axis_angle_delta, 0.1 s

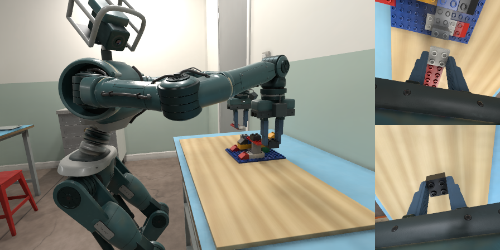R 569 -252 142, 0 1 -100, 99 14 0, 31. L 564 70 122, 0 0 -100, -99 -13 0, 31. Base. Camera 319 -847 325, 1 98 -21, 100 -2 -5

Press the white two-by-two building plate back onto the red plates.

right position: 0.0 0.0 0.0; gripper: 0.0
left position: 0.4 -3.4 1.0; rotation: 0.94 0.29 -0.20 0.1; gripper: 0.0
base: 0.0 0.0 0.0
